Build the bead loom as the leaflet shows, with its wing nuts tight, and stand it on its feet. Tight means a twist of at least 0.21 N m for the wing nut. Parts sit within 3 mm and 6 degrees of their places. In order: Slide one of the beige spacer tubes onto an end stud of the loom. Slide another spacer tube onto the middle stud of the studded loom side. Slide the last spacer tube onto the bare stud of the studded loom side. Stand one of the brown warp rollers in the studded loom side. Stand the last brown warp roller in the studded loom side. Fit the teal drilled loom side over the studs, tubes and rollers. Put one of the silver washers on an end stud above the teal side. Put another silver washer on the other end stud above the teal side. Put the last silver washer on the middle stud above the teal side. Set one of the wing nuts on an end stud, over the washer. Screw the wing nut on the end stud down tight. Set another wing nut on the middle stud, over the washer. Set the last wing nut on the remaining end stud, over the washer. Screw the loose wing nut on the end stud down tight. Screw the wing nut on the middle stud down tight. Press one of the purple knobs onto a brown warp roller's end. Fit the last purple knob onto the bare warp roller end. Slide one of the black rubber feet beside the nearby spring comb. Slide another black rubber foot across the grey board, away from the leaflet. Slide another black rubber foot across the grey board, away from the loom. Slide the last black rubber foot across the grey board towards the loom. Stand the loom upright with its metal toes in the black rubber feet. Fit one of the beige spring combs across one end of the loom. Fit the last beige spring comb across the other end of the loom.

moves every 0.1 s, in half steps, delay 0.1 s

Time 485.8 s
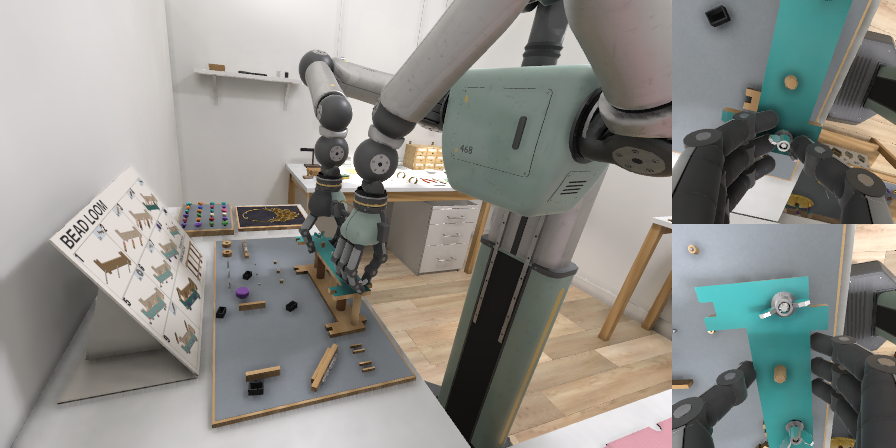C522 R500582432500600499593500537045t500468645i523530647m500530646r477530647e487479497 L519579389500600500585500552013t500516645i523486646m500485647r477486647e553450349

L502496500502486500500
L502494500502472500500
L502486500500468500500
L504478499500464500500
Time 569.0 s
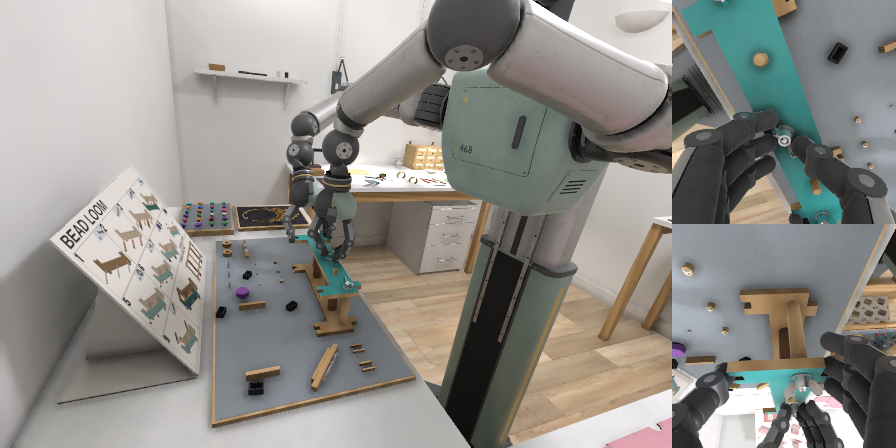C522 R490583447521581446593500536074t500448645i523539647m500540646r477544647e513495546 L505579418500600499404500527013t500516645i523486647m500486647r477486647e539472361

L502500500500606500500
L502500500500608500500e510468526
L502498500500608500500
L502498500500608500500e505484513
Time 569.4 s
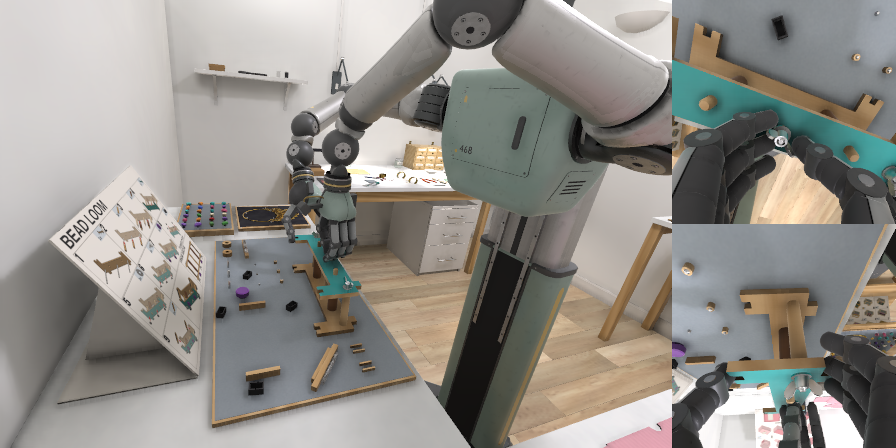C522 R490583447521581446593500536074t500448645i523539647m500540646r477544647e513496546 L505579418500600500454500589014t500516645i523486647m500485647r477486647e541465365

L502498500500606500500e501494504
L500498498502606502500e498500502
L500500500502608502500e500500502
L500500500500608500500e498506500
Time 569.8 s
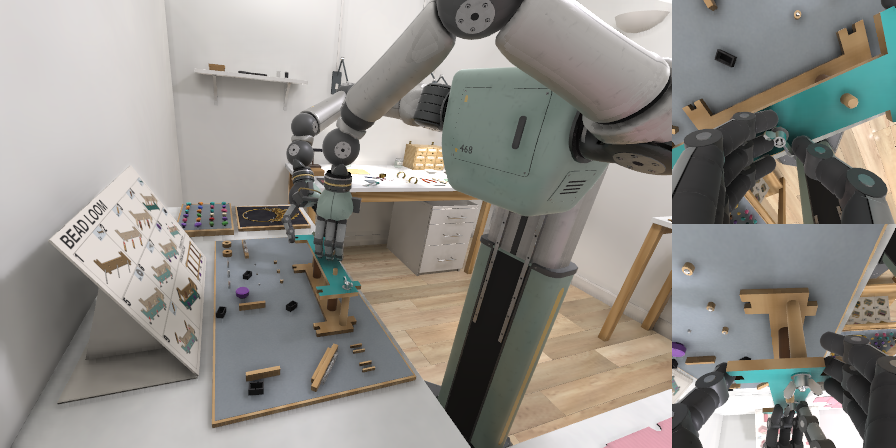C522 R490583447521581446593500536074t500448645i523539647m500540646r477543647e513496546 L505579418500600501541500591015t500516645i523486647m500484647r477486647e542462367

L502500502500604500500e500500508
L500500502500586500500e503490514
L502500502500564500500
L502498502500534500500
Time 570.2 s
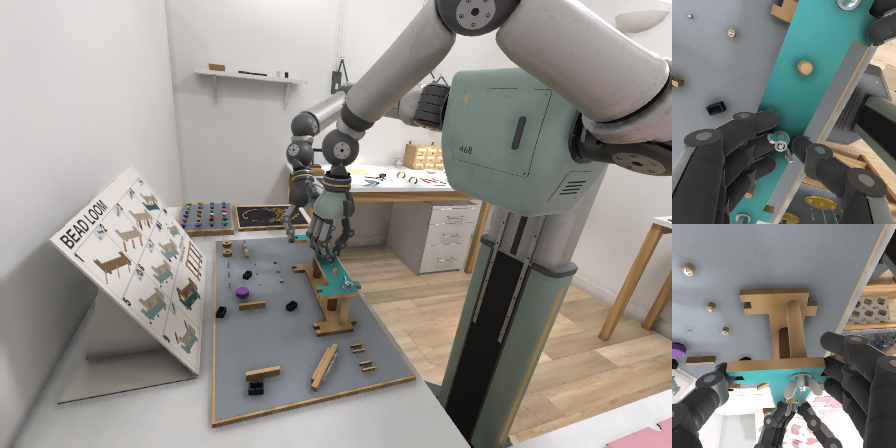C522 R490583447521581446593500536074t500448645i523539647m500540646r477543647e513496546 L505579418500600500588500548014t500516645i523486647m500485647r477486647e542461369

L504498499
hold
hold
hold
L502498500500486500500
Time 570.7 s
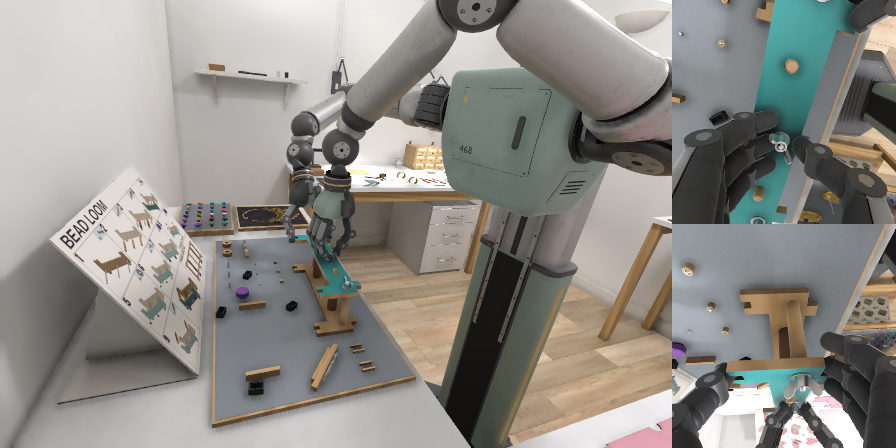C522 R490583447521581446593500536074t500448645i523539647m500540646r477544647e513496546 L505579418500600500590500544014t500516645i523486647m500485647r477486647e543460369

L502494500500472500500
L502486500500466500500
L504480499500464500500
L504476499500452502500
